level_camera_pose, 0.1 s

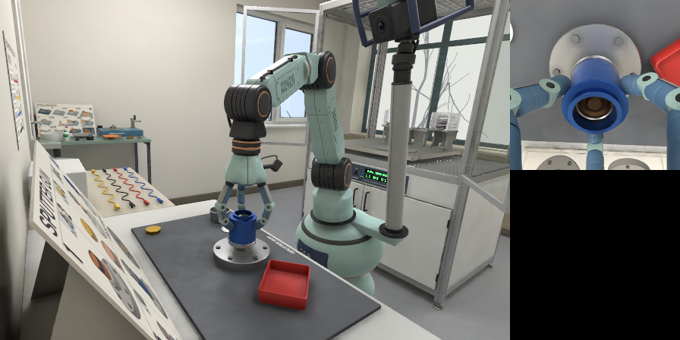R -14 255 610, 0 100 1, 15 1 -99, 53, tips 0 -35 146, 30 17 145, -30 17 146. Base. Camera 351, 1 23 97, 100 -5 0
R497564403500600501515501401053t500500500i500500500m500500500 B500500500

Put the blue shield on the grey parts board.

R497563403500600501515501401038t500520493i476486490m524486489
